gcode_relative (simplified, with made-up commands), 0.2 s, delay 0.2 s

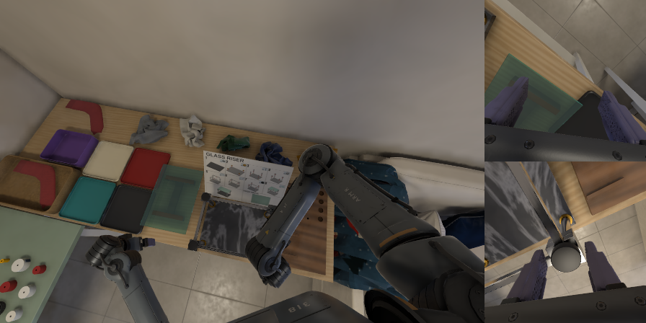R 105 -83 223, 0 0 -100, -69 -72 0, 52. L 304 395 204, 0 0 -100, 0 100 0, 94. Base. Head -17 68. Camera 215 -17 1028, 37 -11 -92, -30 -96 0

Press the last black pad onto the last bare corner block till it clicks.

T1 G91 G1 X17.0 Y-21.2 Z14.6 A0.0 B0.0 C0.0 S56.5
